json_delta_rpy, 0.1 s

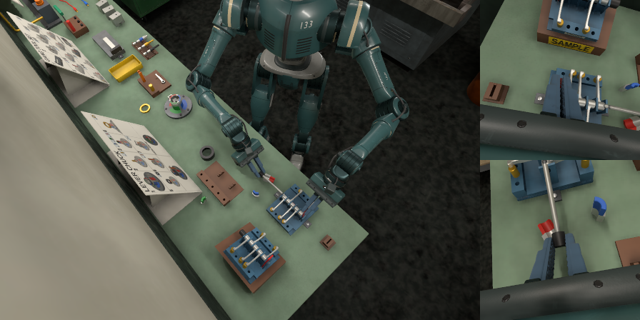R 559 27 45, 33 58 -75, 87 -50 0, 17. L 673 225 115, 67 -38 -64, -50 -87 0, 3. Base. Camera 977 170 1062, -39 -20 -90, -32 94 -7

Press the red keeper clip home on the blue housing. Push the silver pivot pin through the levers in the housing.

{"right": {"position": {"x": 2.8, "y": 5.8, "z": 0.1}, "grip": 0.00}, "left": {"grip": 0.00}}
